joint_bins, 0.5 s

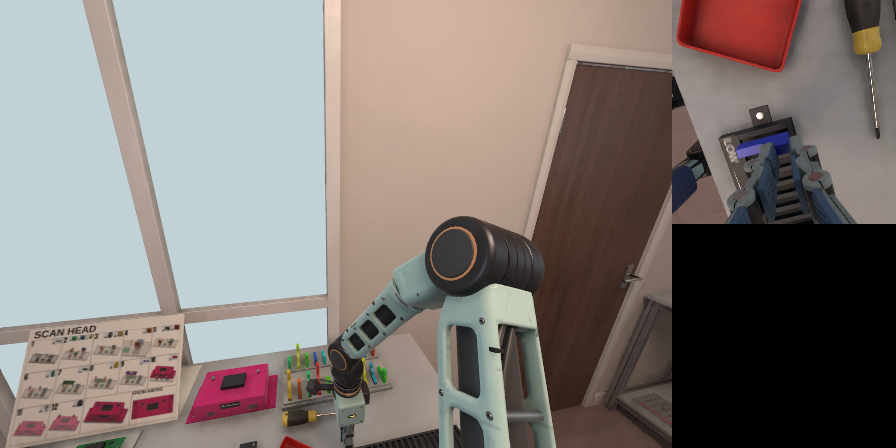R joints 33 31 40 130 -40 32 -51, 393 17 78, 0 0 -100, 100 -1 0, 13. Torso joints 453. Base. Camera 12 117 757, 94 -18 -28, -19 -98 0

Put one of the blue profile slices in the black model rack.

127 130 126 128 126 126 128 16 128 128 128 128
